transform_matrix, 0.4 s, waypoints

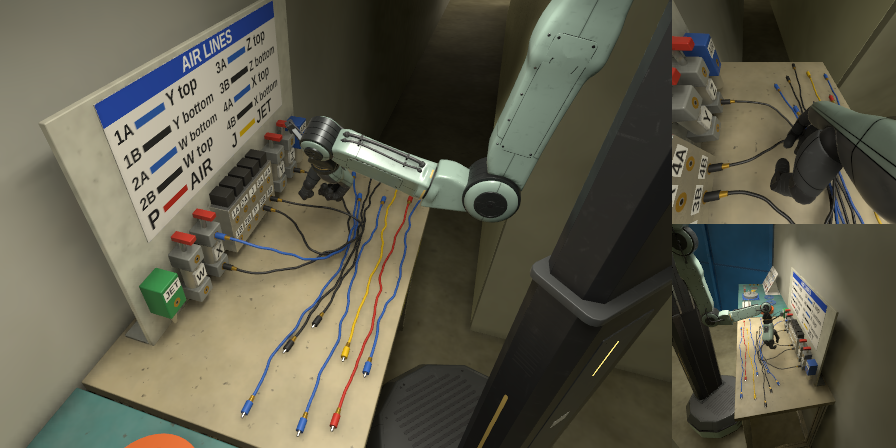R 476 233 98, 30 35 -89, 21 -93 -29, 10, tips 22 36 129, 23 77 131, 8 52 89, -14 49 79. Base. Camera -316 602 762, 66 -36 -66, -48 -88 0
matrix: 0.929 0.211 0.303 0.476 0.100 -0.933 0.346 0.233 0.356 -0.291 -0.888 0.098; gripper: 0.010; thumb: 0.022 0.036 0.129; index: 0.023 0.077 0.131; middle: 0.008 0.052 0.089; ring: -0.014 0.049 0.079
base: 0.000 0.000 0.000

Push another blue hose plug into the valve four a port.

matrix: 0.886 -0.179 0.428 0.508 -0.220 -0.974 0.047 0.140 0.409 -0.136 -0.902 0.069; thumb: 0.022 0.035 0.129; ring: -0.014 0.048 0.079
